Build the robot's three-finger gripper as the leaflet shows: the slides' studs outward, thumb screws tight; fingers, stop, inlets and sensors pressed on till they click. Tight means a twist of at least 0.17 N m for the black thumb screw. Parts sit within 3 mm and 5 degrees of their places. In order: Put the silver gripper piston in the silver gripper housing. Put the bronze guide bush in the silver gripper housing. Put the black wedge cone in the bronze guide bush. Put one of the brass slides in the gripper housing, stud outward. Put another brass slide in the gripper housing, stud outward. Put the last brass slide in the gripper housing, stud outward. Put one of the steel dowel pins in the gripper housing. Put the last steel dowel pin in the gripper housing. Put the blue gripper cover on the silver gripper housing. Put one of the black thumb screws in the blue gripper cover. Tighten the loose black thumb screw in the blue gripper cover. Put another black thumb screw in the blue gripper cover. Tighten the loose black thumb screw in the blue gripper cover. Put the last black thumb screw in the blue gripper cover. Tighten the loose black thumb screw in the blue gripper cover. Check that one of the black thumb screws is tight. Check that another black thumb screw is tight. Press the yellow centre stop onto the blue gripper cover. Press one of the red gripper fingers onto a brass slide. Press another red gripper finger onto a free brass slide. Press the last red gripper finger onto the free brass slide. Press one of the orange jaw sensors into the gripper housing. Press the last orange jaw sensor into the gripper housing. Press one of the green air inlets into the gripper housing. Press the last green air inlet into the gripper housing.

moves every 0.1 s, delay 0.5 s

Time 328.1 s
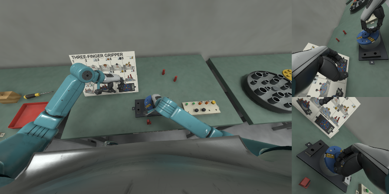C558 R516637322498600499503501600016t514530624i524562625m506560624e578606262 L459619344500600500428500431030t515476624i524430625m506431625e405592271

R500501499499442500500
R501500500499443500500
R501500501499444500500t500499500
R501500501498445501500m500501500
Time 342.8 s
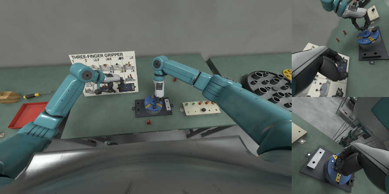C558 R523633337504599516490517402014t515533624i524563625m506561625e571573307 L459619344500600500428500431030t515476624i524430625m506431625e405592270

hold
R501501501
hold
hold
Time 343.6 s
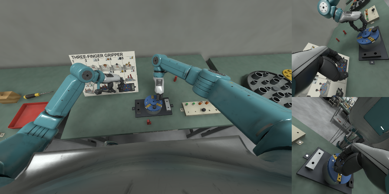C558 R523635340502600499490499401014t515533624i524563625m506561625e560569311 L459620344500600500428500431030t515476624i524430625m506431625e405592270

R501504499501500501500
R500504500501504501500i498489496
R500503499500523500500
R500502499500544500500
R500502499500555500500
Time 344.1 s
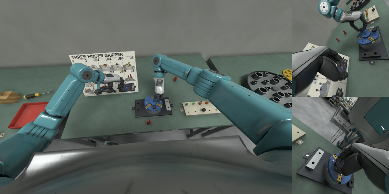C558 R524635339501600499490500401014t515533624i524562625m506561625e560569310 L459620344500600500428500431030t515476624i524430625m506431625e405592270

R500502499500558501500e556517477
R500502499500558501500t504520493i498492497
R500502499500558501500
R500502499500557501500
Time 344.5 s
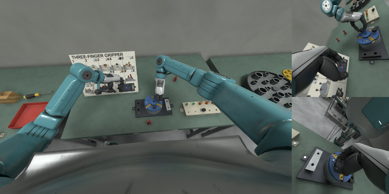C558 R524636339501600500468501405013t514532625i524561625m506560625e565571309 L459620344500600500428500431030t515476624i524430625m506431625e405592270

R500502499500556501500
R498501499500555501500e519521464
R498502499500555501500e503532460
R499502499500557501500
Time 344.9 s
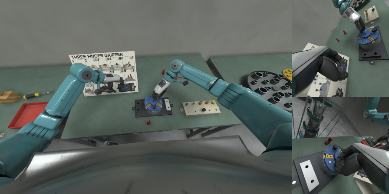C558 R524636339501600500409501459013t513532625i524561625m506560625e586577301 L459619344500600500428500431030t515476624i524430625m506431625e405592270

R499502500501558500500
R498501500501558500500t505521493
R499501500501559500500t504518494i499493498m500494497
R499501501501559500500t502507498i499497499m500497499
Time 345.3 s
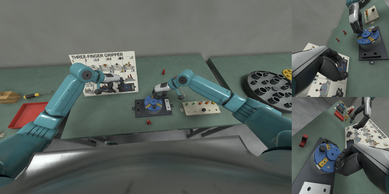C558 R524636339501600500407501537013t514532625i524561624m506560625e599583287 L459619344500600500428500431030t515476624i524430625m506431625e405592270

R499501501501556500500t500499500i500501500m500501500
R499501500501521500500t500499500
R499501500500477500500t500499500i500502500m500502500
R500501500500450500500t501499500i500503500m500502500
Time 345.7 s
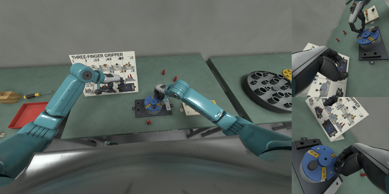C558 R524636339501600500464501593013t514532625i524561624m506560625e592596274 L459620344500600500428500431030t515476624i524430625m506431625e405592271

R500501500500443500500t500496500i500505500m500505500
R500500500500442500500t501495499m500505500
R500499500499442500500t501497500i500502501
R501499500499443501500
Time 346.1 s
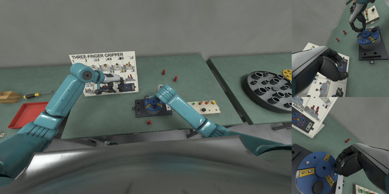C558 R524636339500600500511500599017t513530625i524562624m506562625e575605269 L459620344500600500428500431030t515476624i524430625m506431625e405592270

R501499501499444501500t501501500
R500499501499444501500
R499499501499443501500
R499499501499443501500i500501500
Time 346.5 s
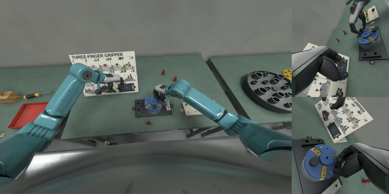C558 R524637339502600500435501576026t514526624i524567624m506567625e594595275 L459620344500600500428500431030t515476624i524430625m506431625e405592270

R499499500499442500500t500501500i500499500m500499500
R499499500499442500500t500505500i500495500m500495500
R499499500499442500500
R499499499499442499500t500505500m500495500
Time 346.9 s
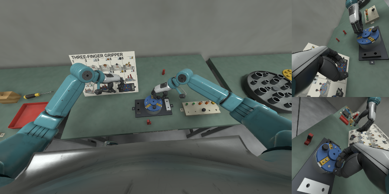C558 R524637339502600500400502505026t515526624i524567625m506568625e598584288 L459620344500600500428500431030t515476624i524430625m506431625e405592270

R499499499500443499500t501503499m500499499
R499499500500474499500t501510497i499495498m500497498
R499499500499519499500t501516495i499493498m500495498
R500500499500548499500t500514496
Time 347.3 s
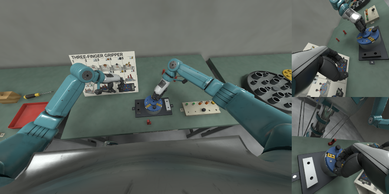C558 R524637339500600501429500430021t515529624i524564626m506565625e582578301 L459620344500600500428500431030t515476624i524430625m506431625e405592270

R500499499500557500500t500510497i499495498m500497499e553518478
R500499499500558500500
R500499500500558501500t502510497
R500499500500558501500t503512497i499495499m500496499
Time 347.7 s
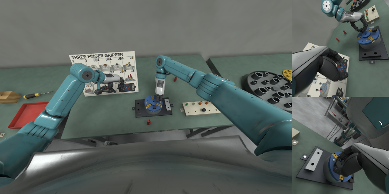C558 R524637339500600501472501404016t516531624i524562625m506562624e565572309 L459620344500600500428500431030t515476624i524430625m506431625e405592270

R500499500501557501500i499494499
R499499499501556501500t503513496m500495498e525515467
R498500499500555501500t503511497e511522466
R498500499500556501500t503509497i499494498m499496498
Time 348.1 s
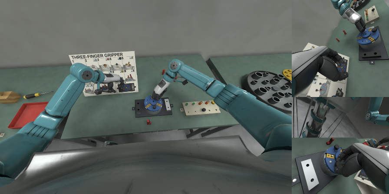C558 R524637339502600500411501454015t514532624i524561625m506562624e583579300 L459620344500600500428500431030t515476624i524430625m506431625e405592270

R499500500500557500500t503509498i499496499m500497499
R499500500500558500500t503508498
R499500500501558500500
R499499500501544500500t503508498m500498500
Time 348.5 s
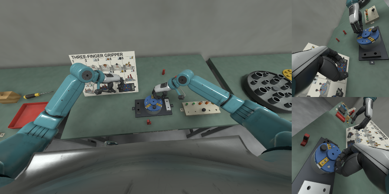C558 R524636339501600500406501534014t514532624i524562625m507562624e598584286 L459619344500600500428500431030t515476624i524430625m506431625e405591270

R499499500500522500500t503507498i499497499
hold
Rt503506499
Rm500499499
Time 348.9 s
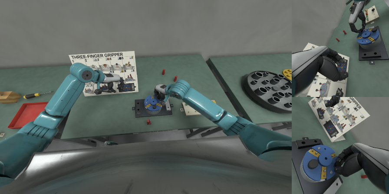C558 R524636339500600500460500592015t514531624i524561625m507561624e593596274 L459619344500600500428500431030t515476624i524430625m506431625e405591271

R499500500500505499500t502504499i500498499
R499500500500525499500t500501500i500499500m500499500
R499500500500535500500t500500499i500501500m500501500
R499500500500505500500t500499499i500502500m500502500
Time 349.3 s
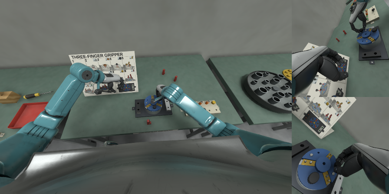C558 R524636339499600500489500599016t515531624i523562625m506561625e583602270 L459619344500600500428500431030t515476624i524430625m506431625e405591270

R499501500499466499500t501499500i500503500m500503500
R501501499499446499500t501498500i500503500m500502500
R501501499499443500500t500497500i500504500m500503500
R500500499499442500500
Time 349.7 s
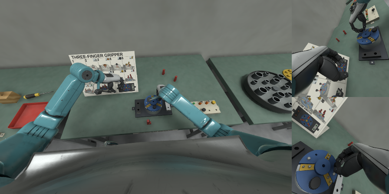C558 R524636339500600500511500599017t514530625i524562625m507561625e579604269 L459619344500600500428500431030t515476624i524430625m506431625e405591271

R500500500499442501500t500499500m500502500
R501500501499444501500
R502500501499445501500
R501500500499444501500m500501500
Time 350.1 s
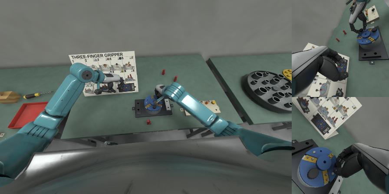C558 R524636339501600500466500594022t515528624i524565625m507564625e585601271 L459619344500600500428500431030t515476624i524430625m506431625e404592270

R500500500499442501500
R499500500499442500500
R499499500499442500500t500503500i500497500m500498500
R499499500499441500500t500505500i500495500m500496500
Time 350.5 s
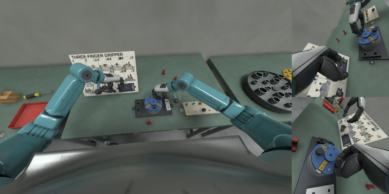C558 R524636339501600500408501539026t515526624i524567625m506567625e598588282 L459619344500600500428500431030t515476624i524430625m506431625e405591270

R499499499499441500500
R499500499499442499500t500504500i500496500m500496500
R500499499499450499500t501504499i500498499m500499500
R500499500499488499500t501511496i499495498m500496498
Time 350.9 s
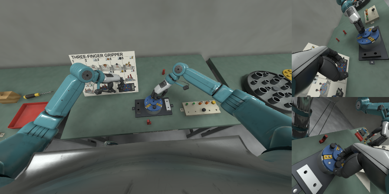C558 R524636339501600501409501459026t515526624i524567625m506567625e590581295 L459619344500600500428500431030t515476624i524430625m506431625e405591270

R500500500500530499500t501517494i499492497m499494497
R501500499500552499500t501515495e547516483
R500499499500557500500t502515495
R499499499500558500500t503515495i498492497m500495498
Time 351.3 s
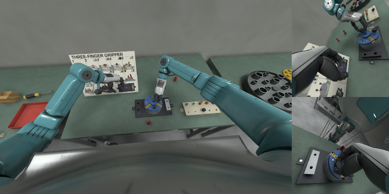C558 R524637339499600501468501405018t515530624i524563626m506563625e569574307 L459619344500600500428500431030t515476624i524430625m506431625e405591270

R499499499500558501500t504516495i498491497m500494498
R500499499500557501500
R499499499500557501500
R498499499500556501500e520517465
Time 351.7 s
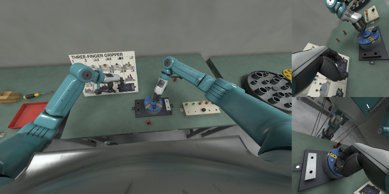C558 R524637339501600501433501426014t514533623i524562625m506561624e574576305 L459619344500600500428500431030t515476624i524430625m506431625e404592270

R499499499501555501500t503514496i499492498m500496499
R498500499501556501500e493528467
R498500500501557500500t504513496i499493498m500497499
R498500500500558500500t504512497
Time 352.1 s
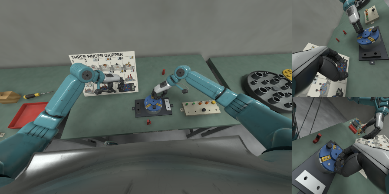C558 R524637339502600500400502500014t514533623i524562625m506560624e593583292 L459619344500600500428500431030t515476624i524430625m506431625e405592270

R498500500500558500500t504509498i499496499m500498499
R498500500501558499500t501504499i499498499m500499499
R499500500501554499500t500500499i500501500m500501500
R499500500500517499500t500499500i500501500
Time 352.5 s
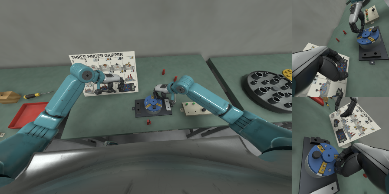C558 R524637339500600500431500572014t513532624i524561625m506560624e597591278 L459620344500600500428500431030t515476624i524430625m506431625e405591270

R499500500500473499500t501499500i500502500m500502500
R500501500500448499500t501498500i500503500m500502500
R501501500499443499500t500498500i500504500m500503500
R500500500499442499500
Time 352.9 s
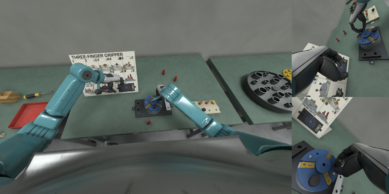C558 R524636339499600500507500600015t513531624i524561625m506561624e580604269 L459619344500600500428500431030t515476624i524430625m506431625e405592271

R500501500499442500500t500499500m500502500
R501501500499443501500t501499500i500501500m500502500
R502500501499444501500t502499500i500501500
R501500501499444500500m501502501
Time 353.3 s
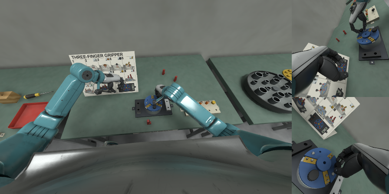C558 R524636339500600500470500595020t513528624i524564625m506563624e584602269 L459619344500600500428500431030t515476624i524430625m506431625e405592271

R499500501499443500500
R499500500499441500500
R499500500499441500500t500501500m500499500
R499500499499441500500t500504500i500496500m500495500
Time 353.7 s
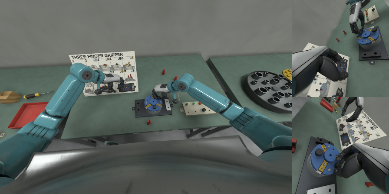C558 R524636339501600500410501543024t513527624i524566625m506566624e598589280 L459620344500600500428500431030t515476624i524430625m506431625e405592270

R499500499499441499500
R500499499499442499500t500504500m500495500
R500499500499445499500t500499500i500501500m500499500
R500499500499479499500t501504499i499499500m500498499
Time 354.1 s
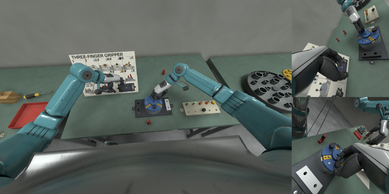C558 R524636339501600501407501463026t515527624i524567625m507567625e590582294 L459620344500600500428500431030t515476624i524430625m506431625e405592270

R500499499500523498500t501512497i499495499m500495498
R502500499500549499500t502519494i498491497m499491496
R502500499500556500500m499493497e553518477
R501500499500558500500i499492498
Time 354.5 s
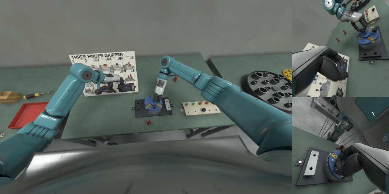C558 R524637339499600500465500407018t515530624i524563625m507562625e570574307 L459620344500600500428500431030t515476624i524430625m506431625e405592270

R500500498500558500500t504515495
R500500498500558501500
R500500498500558501500t505514496m500494498
R499500498500557501500t505513496i499494498m500495498
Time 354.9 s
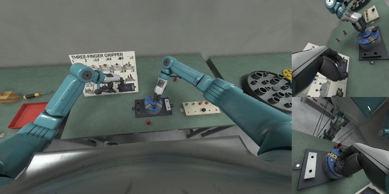C558 R524636339500600501436501423014t513532623i524562625m506560624e573576305 L459620344500600500428500431030t515476624i524430625m506431625e405591270

R499500498500555501500t504511497e508523465
R498500498500555501500t504510497i499495498m500496498
R498500498500557500500m500497499
R498500499501558500500t504509498e466534471
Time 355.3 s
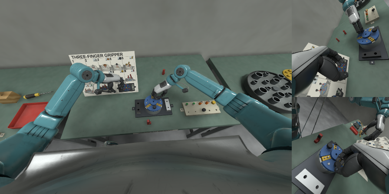C558 R524636339501600501400501496013t513533623i524562625m506560624e592583292 L459619344500600500428500431030t515476624i524430625m506431625e405592270

R498500499501558500500t504510498
R498500499501542500500t504511497
R498500500501520500500
R498500500t505510497i499495499
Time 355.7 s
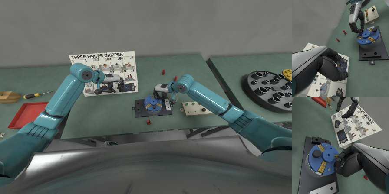C558 R524636339501600499428501569014t513532624i524562625m506560624e597591278 L459619344500600500428500431030t515476624i524430625m506431625e405592270

hold
hold
R497500501499523499500t503506498i499497499m500498499
R497500501500538499500t500501500i500499500m500499500
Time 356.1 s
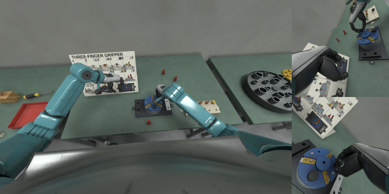C558 R525636339500600500487500599014t513532624i524562625m506560624e583603269 L459619344500600500428500431030t515476624i524430625m506431625e405592271

R497500500500510499500t499500500i500501500m500501500
R498500500500469500500t500499500i500502500m500502500e531490507
R499501500499447500500t501499500i500503500m500503500
R500501500499443500500t501499500i500504500m500503500
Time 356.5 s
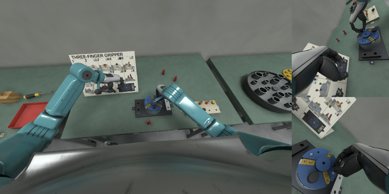C558 R524636339500600500492500600014t515532624i524562625m506559624e582603268 L459619344500600500428500431030t515476624i524430625m506431625e405591271

R499500500500442500500t500498500i500502500m500503500
R500500500500442500500
R501500500499443500500
R502501501499443500500m500502500
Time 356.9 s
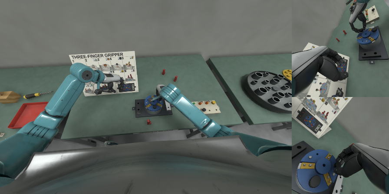C558 R524636339500600500488500599018t514529624i524563625m506561625e579604268 L459619344500600500428500431030t515476624i524430625m506431625e405592270

R500500501499442501500t501499500i500501500
R499500501499442501500
R499500500499441500500m501501500
R499500500499441500500t501503500i500498500m501499500
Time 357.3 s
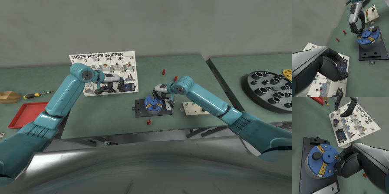C558 R524636339502600501418501558023t514527624i524566625m506564625e597592277 L459619344500600500428500431030t515476624i524430625m506431625e405592270

R499499499499441500500t500505500i500496500m500497500
R499500499499442499500
R499500499499442498500t500504500i500496500m500496500
R499499499499449499500t500502499i499500500m500501500
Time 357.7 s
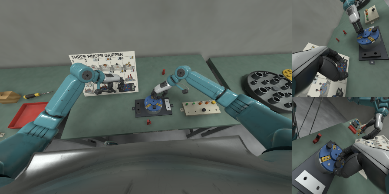C558 R524636339501600501402501479025t515527624i524567625m506566625e594583291 L459619344500600500428500431030t515476624i524430625m506431625e405592270

R499499499500487499500t501508497i499498499m500498499
R500500499500530499500t501515495i499495498m500496498
R501500499500552499500i499494498
R501499499499557500500t502516495i499493498m500496498e550518476
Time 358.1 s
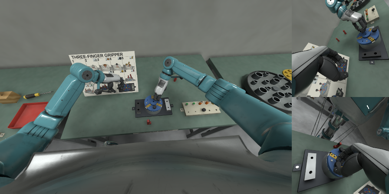C558 R524637339499600501450500413019t515530624i524563625m506564625e575576305 L459619344500600500428500431030t515476624i524430625m506431625e405591270

R500499499500558500500t504516495m500495498
R499499498500558500500t505517495i499491498m499494498
R499500498500558501500
R499500499500557501500
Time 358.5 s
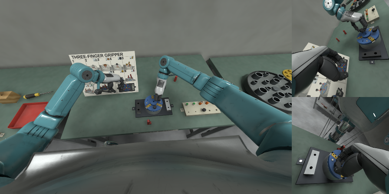C558 R524637339500600501450501414015t514532623i524562625m506561624e569574307 L459619344500600500428500431030t515476624i524430625m506431625e405591270

R499500499500556501500t505516495i498492497
R498500498500556501500t505513497i498493498m500497499
R498500499501556500500t505511497
R498500499501557500500t505511497i499494498m501498499
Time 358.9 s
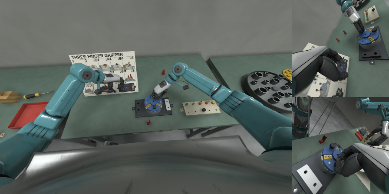C558 R524637339501600500402502479014t513533623i524562625m506561624e589582295 L459620344500600500428500431030t515476624i524430625m506431625e405592270

R498500500501558500500t505510497i499494498
R498500500501558500500t504507498i499496499m500499500
R498500500501559500500t501503499i500498500
R498500500501554500500t499500500i500501500m499500500
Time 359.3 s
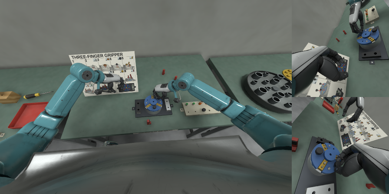C558 R524637339501600499418501557014t514533624i523562625m505560624e599587282 L459620344500600500428500431030t515476624i524430625m506431625e405592270

R498500500501517499500t500499500i500502500m500501500
R498500501500473499500t501499500i500503500m500502500
R500500501500448499500t501498500i500503500m500503500
R501501500500443499500t501498500i500503500m500503500
